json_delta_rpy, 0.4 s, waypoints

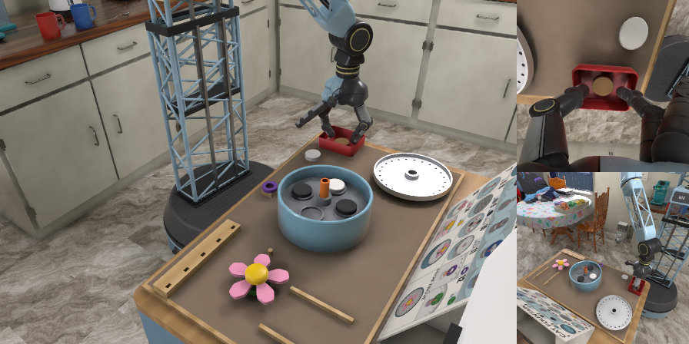R 603 -58 54, 0 0 -100, -99 -16 0, 47, tips 0 -36 176, 30 123 158, 0 34 178, -30 122 159. Camera 1179 -950 666, -59 57 -58, 71 70 -4

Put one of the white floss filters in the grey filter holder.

{"arm": {"position": {"x": 0.8, "y": -0.5, "z": 16.2}, "rotation": {"roll": 0.0, "pitch": 0.0, "yaw": 1.0}, "thumb": {"thumb_x": 0.0, "thumb_y": -0.9, "thumb_z": 0.0}, "index": {"index_x": 0.0, "index_y": 0.5, "index_z": -0.1}, "middle": {"middle_x": 0.0, "middle_y": 0.2, "middle_z": 0.0}, "ring": {"ring_x": 0.0, "ring_y": 0.5, "ring_z": -0.5}}}
